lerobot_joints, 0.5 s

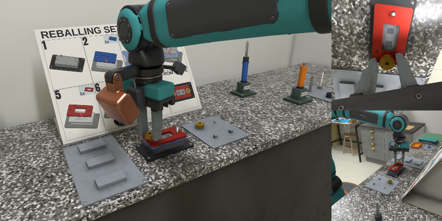R joints -27 -1 101 0 79 -99, 586 268 957, 1 0 -100, -81 -59 -1, 31. Camera 81 338 1228, 90 -19 -40, -22 -97 -3
{"j1.pos": -27.0, "j2.pos": -0.8, "j3.pos": 100.9, "j4.pos": 0.0, "j5.pos": 79.3, "j6.pos": -99.1, "grip.pos": 28}

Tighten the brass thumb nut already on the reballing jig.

{"j1.pos": -27.0, "j2.pos": -0.6, "j3.pos": 100.8, "j4.pos": 0.2, "j5.pos": 79.8, "j6.pos": -159.1, "grip.pos": 28}
